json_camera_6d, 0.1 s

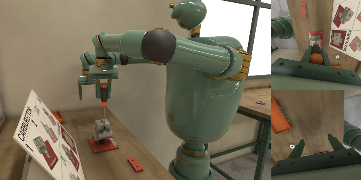R -263 36 1044, -3 97 24, 90 -7 43, 80. L -128 22 755, -3 97 24, -99 1 -17, 29. Base. Camera 444, 3 -97 -23
{"right": {"position": [-0.263, 0.036, 1.044], "rotation": [-0.432, -0.226, 0.873, 0.901, -0.074, 0.427], "gripper": 0.080}, "left": {"position": [-0.128, 0.022, 0.755], "rotation": [0.163, 0.238, -0.957, -0.986, 0.011, -0.165], "gripper": 0.029}, "base": [0.000, 0.000, 0.000]}

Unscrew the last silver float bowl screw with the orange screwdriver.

{"right": {"position": [-0.262, 0.036, 1.044], "rotation": [-0.432, -0.226, 0.873, 0.901, -0.074, 0.427], "gripper": 0.080}, "left": {"position": [-0.128, 0.023, 0.756], "rotation": [-0.311, 0.209, -0.927, -0.950, -0.098, 0.296], "gripper": 0.000}, "base": [0.000, 0.000, 0.000]}
